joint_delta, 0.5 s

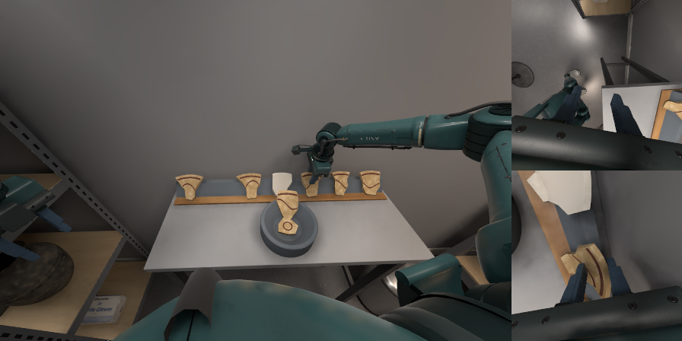R joints 99 56 -122 90 -92 59 -42, 515 -356 67, 16 -3 -99, 96 -22 16, 32. L joints -36 110 37 121 -76 81 -78, 365 330 212, 0 -1 -100, 87 -49 1, 47. Torso joints 449. Base. Head -15 42. Camera 109 -21 534, 72 -19 -67, -26 -97 0

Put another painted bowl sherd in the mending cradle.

R532540498573465519540468 L500502501499501500500500 B500500500 E500499
